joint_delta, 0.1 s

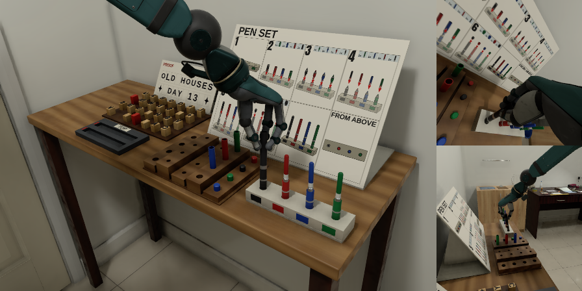R joints 17 38 93 14 -17, 668 -184 919, -6 -17 -98, 100 -7 -5, 1, tips 17 38 124, 25 52 126, 6 56 125. Torso joints 605. Camera 322 -692 1257, 39 78 -48, 88 -48 -7

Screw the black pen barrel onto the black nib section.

R504537415603531499t500508497i499497498m500495498
